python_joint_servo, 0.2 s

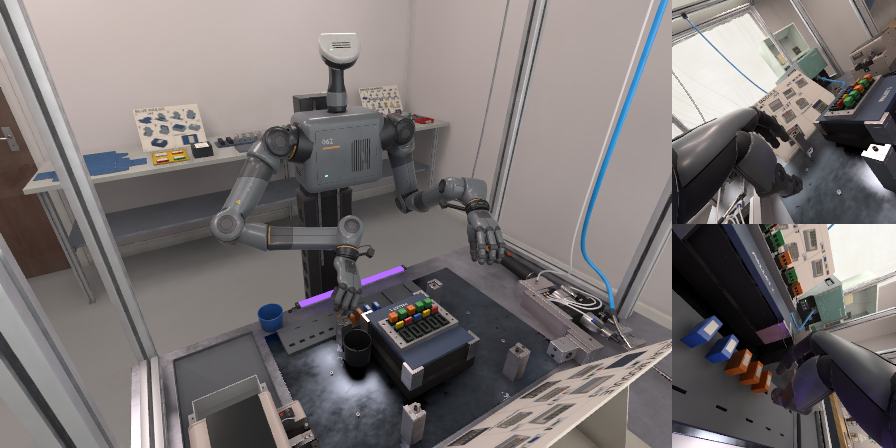R joints 26 47 -67 121 -11 -100 69, 481 -184 63, 11 -49 -87, 98 -9 17, 9, tips 17 29 123, 25 64 125, 6 44 75, -13 40 66. L joints -4 13 -2 130 29 -60 -11, 549 205 163, 42 -20 -88, -81 35 -47, 55, tips 17 -11 124, 27 -82 125, 6 -83 125, -16 -84 121. Torso joints 673. Base. Camera 1126 -445 692, -82 33 -47, 38 92 -3
right.servo_j([0.453, 0.828, -1.176, 2.114, -0.191, -1.750, 1.209])
right.gripper.move(0.009)
right.move_thumb(0.017, 0.029, 0.123)
right.move_index(0.025, 0.064, 0.125)
right.move_middle(0.006, 0.044, 0.075)
right.move_ring(-0.013, 0.040, 0.066)
left.servo_j([-0.077, 0.233, -0.043, 2.271, 0.512, -1.055, -0.193])
left.gripper.move(0.055)
left.move_thumb(0.017, -0.011, 0.124)
left.move_index(0.027, -0.082, 0.125)
left.move_middle(0.006, -0.083, 0.125)
left.move_ring(-0.016, -0.084, 0.121)
torso.move(0.673)
base.move(0.000, 0.000, 0.000)

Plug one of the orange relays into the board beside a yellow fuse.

right.servo_j([0.454, 0.813, -1.184, 2.083, -0.197, -1.735, 1.217])
right.gripper.move(0.019)
right.move_thumb(0.017, 0.021, 0.123)
right.move_index(0.026, 0.072, 0.125)
left.servo_j([-0.077, 0.233, -0.043, 2.270, 0.513, -1.055, -0.193])
left.move_index(0.027, -0.083, 0.125)
